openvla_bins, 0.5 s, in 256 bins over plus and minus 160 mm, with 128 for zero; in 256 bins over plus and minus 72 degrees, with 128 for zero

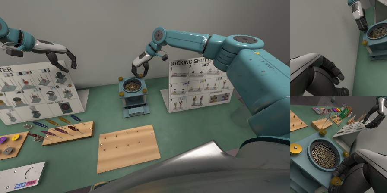R -25 -126 572, 1 60 80, -99 13 -9, 18, tips 15 29 124, 22 61 125, 4 63 125. L -358 -135 459, 0 60 80, -57 66 -50, 19, tips 15 -30 125, 21 -64 126, 4 -64 125. Base. Head -19 53. Camera 536, 0 -60 -80

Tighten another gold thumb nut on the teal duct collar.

127 128 128 127 159 170 5 129 130 127 128 125 127 128 127 127 128 128 128 128 128 128 52 128 128 128 128 128 128 128 128 128 128 128 128 128 128
